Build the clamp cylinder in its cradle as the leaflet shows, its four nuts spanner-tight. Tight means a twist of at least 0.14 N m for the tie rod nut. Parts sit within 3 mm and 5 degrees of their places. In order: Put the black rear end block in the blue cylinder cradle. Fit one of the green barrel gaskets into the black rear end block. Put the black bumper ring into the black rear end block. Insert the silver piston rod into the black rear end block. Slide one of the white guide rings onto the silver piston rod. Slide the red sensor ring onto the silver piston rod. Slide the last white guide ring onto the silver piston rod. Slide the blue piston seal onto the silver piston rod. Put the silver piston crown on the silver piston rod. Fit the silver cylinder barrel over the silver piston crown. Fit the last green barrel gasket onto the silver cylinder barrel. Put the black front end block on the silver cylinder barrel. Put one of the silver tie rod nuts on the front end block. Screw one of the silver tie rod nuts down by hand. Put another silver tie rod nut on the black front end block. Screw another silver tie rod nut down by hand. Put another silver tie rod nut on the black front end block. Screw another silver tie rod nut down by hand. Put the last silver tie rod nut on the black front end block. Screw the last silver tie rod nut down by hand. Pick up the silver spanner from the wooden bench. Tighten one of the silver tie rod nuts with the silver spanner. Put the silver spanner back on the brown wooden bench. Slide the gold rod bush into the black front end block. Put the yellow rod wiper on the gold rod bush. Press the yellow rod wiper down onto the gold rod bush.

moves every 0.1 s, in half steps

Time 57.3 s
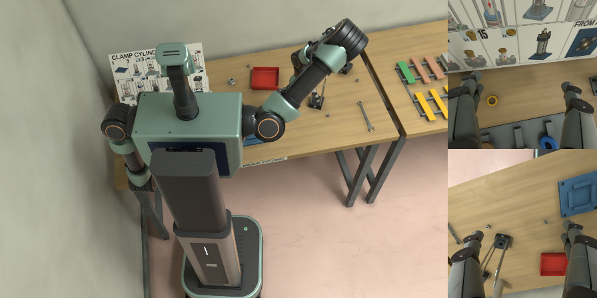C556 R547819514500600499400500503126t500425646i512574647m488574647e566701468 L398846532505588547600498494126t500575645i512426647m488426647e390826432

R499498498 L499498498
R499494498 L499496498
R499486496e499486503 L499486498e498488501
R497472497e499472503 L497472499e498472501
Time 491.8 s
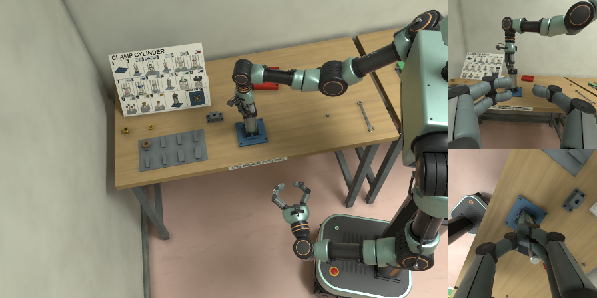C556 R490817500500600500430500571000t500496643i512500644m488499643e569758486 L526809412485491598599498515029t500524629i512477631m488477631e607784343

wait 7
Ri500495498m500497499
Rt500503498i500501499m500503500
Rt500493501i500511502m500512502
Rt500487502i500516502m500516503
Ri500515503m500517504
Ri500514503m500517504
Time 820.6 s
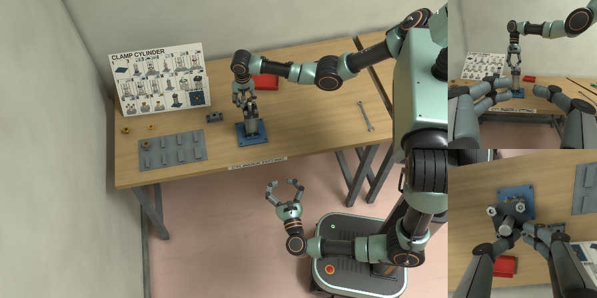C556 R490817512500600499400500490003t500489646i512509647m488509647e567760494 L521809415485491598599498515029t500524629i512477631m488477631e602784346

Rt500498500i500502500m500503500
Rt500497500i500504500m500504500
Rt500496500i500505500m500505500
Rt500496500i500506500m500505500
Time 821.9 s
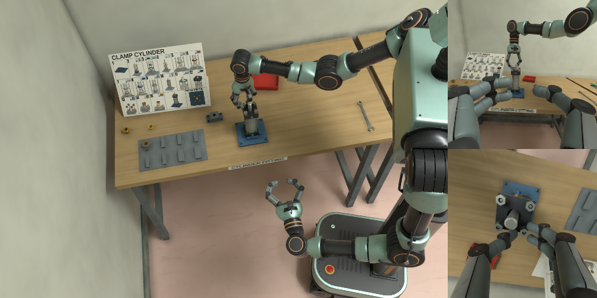C556 R491817513501600500410501457015t500484646i512515647m488515646e567760494 L521809415485491598599498515029t500524629i512477631m488477631e602784346

R503498501498400501500
R502498499500422500500
R502498499501448502500
R502498499501474502500
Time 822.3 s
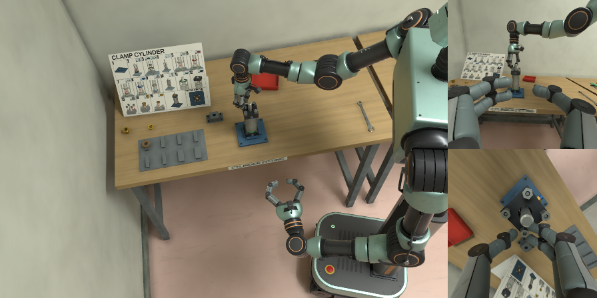C556 R491817514501600499456500410014t500484646i512515647m488514646e567760494 L521809415485491598599498515029t500524629i512477631m488477631e602784346

R503498501500492500500
hold
hold
Rt500505500i500495500m500497501
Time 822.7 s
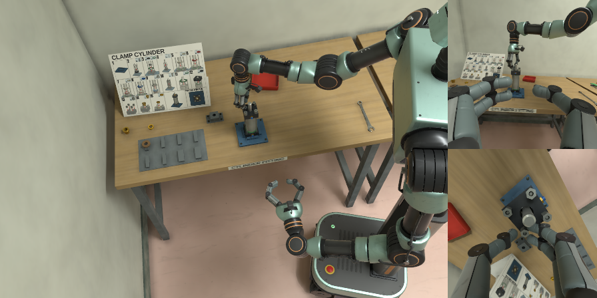C556 R491817514501600499459500409014t500484646i512515647m488514646e567760494 L521809415485491598599498515029t500524629i512477631m488477631e602784346

Rt500506500m500496501
Rt500506500i500494500m500495500
Rt500506499i500500499m500494499
Rm500494499
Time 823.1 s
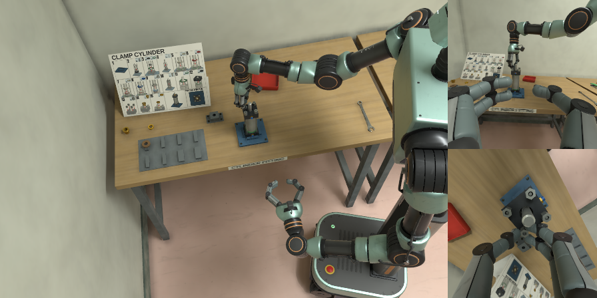C556 R491817514501600499459500409006t500489646i512513648m488511647e567760494 L521809415485491598599498515029t500524629i512477631m488477631e602784346

Rt500501499i500498499m500499500
Rt500504498i500493498m500498499
Rt500506497i500491498m500496498
R504498499500502500500
R504498499500516500500i500494498
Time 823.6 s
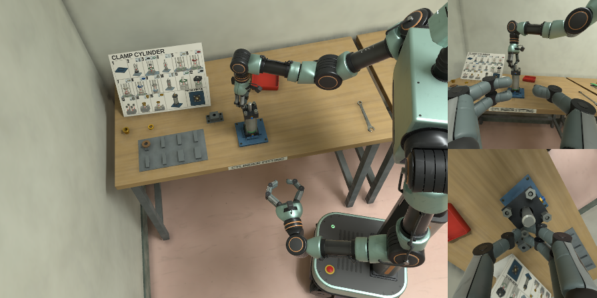C556 R491817514501600499457500410003t500490645i512511647m488509647e567760494 L521809415485491598599498515029t500524629i512477631m488477631e602784346

R504496499500534500500t500507497m500496498
R504496499500564500500
R503496497500590500500
R503496497500604500500m500496498
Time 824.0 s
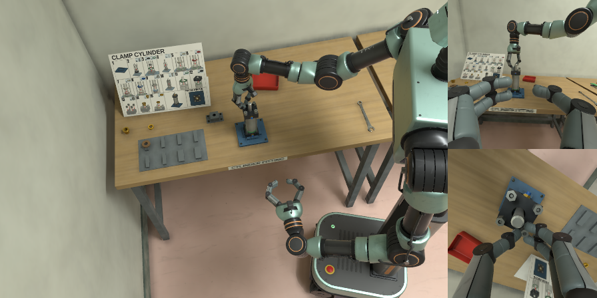C556 R491817513501600499418500442002t500490645i512511647m488509646e567760494 L521809415485491598599498515029t500524629i512477631m488477631e602784346

R503498497500600500500t500508497i500494498
R501496497500580500500m500495498
R501496497500552500500t500507497i500495498m500496498
R501496497501526502500t500502499i500499500m500499500
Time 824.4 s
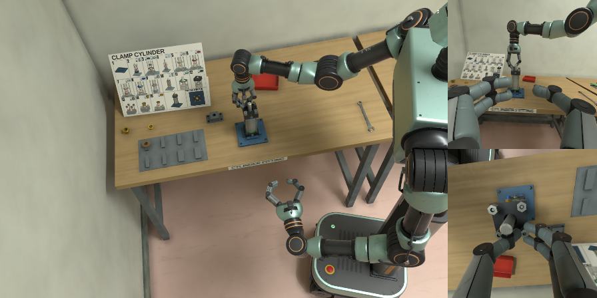C556 R490817512500600499401500489002t500490646i512511647m488508646e567760494 L521809415485491598599498515029t500524629i512477631m488477631e602784346

Rt500499500i500501500m500501500
R502496499500500500500t500498500i500503500m500503500
Rt500497500i500504500m500504500
Rt500497500i500505500m500504500
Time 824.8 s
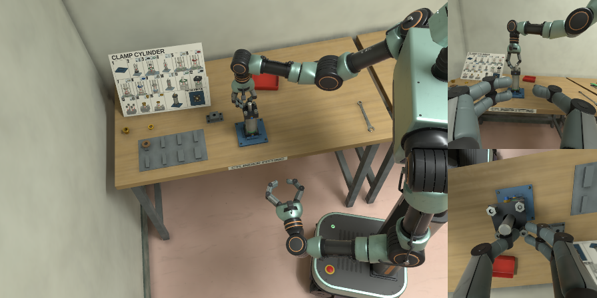C556 R490817512500600499400500490009t500487646i512513647m488511646e567760494 L521809415485491598599498515029t500524629i512477631m488477631e602784346

Rt500497499i500503500
Ri500501500m500502500
hold
Rt500499500m500501500
R504500501500498500500
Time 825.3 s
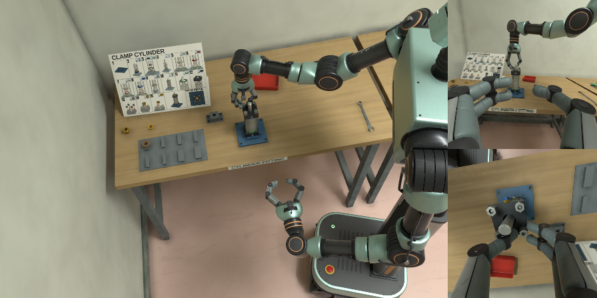C556 R490817512500600499400500490013t500484645i512515647m488514646e567760494 L521809415485491598599498515029t500524629i512477631m488477631e602784346

R503500501500484500500
R503498501500466500500m500501501
R503498501500436500500m500501500
R504498501500410500500
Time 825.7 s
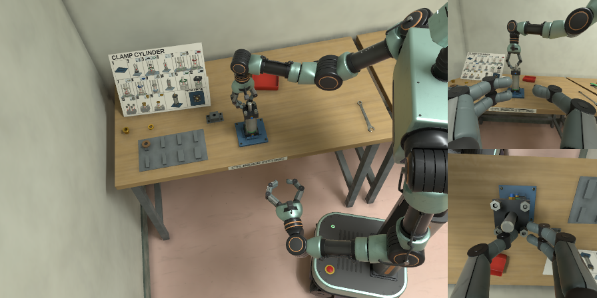C556 R491817512501600499406500466014t500484645i512515647m488515647e567760494 L521809415485491598599498515029t500524629i512477631m488477631e602784346

R503498501500396500500
R501498502501400502500
R501498502501420502500
R503498501500450500500
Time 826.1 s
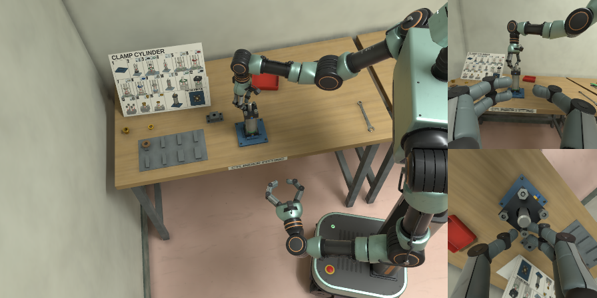C556 R491817513500600500448500414014t500484645i512515647m488515646e567760494 L521809415485491598599498515029t500524629i512477631m488477631e602784346

R502498499500474500500
R502498499
hold
R502498499500500500500t500503500i500495499m500497500
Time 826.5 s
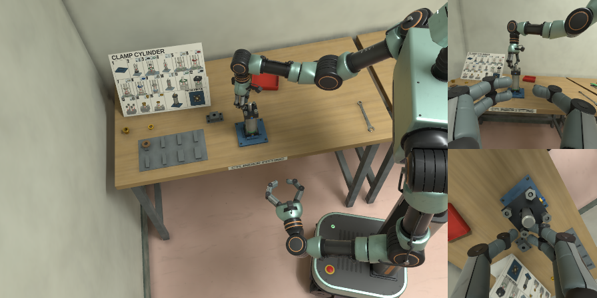C556 R491817514501600500459500409014t500484645i512515647m488515646e567760494 L521809415485491598599498515029t500524629i512477631m488477631e602784346

Rt500504500i500494499m500496500
Rt500504500i500495500m500496500
Rt500504500i500496500m500496500
Rt500504500i500496500m500496500
Rt500499500i500495500m500495500
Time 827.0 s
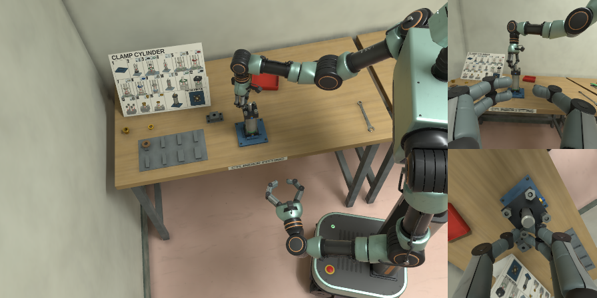C556 R491817513501600500459500409005t500489646i512510647m488510647e567760494 L521809415485491598599498515029t500524629i512477631m488477631e602784346

R503498501500502500500t500499500i500494500m500501500
R503498501500516500500t500502499i500498499m500499499
R504498501500534500500t500507498i500497498m500497499
R504498501500564500500t500510497i500496497m500494498
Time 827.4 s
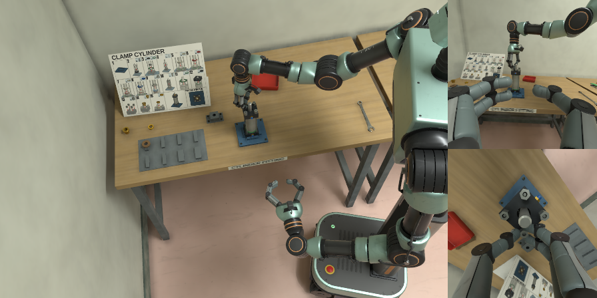C556 R491817513501600499443500418003t500489645i512509647m488510647e567760494 L521809415485491598599498515029t500524629i512477631m488477631e602784346

R504498501500590500500t500507497i500496498m500495498
R504498499500602500500i500495498m500495498
R504498499500604500500m500494498
R502498499500578500500t500507497i500494497
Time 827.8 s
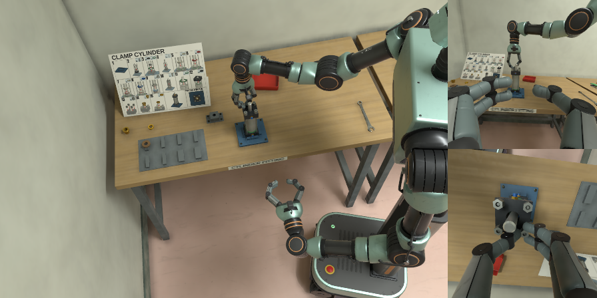C556 R491817512500600499406500467002t500490645i512509647m488509647e567761494 L521809415485491598599498515029t500524629i512477631m488477631e602784346

R503498501500552500500t500506498i500495498m500495498
R503496501500526500500t500502499i500499499m500499499
Rt500499500i500501500m500501500
Rt500498500i500503500m500503500
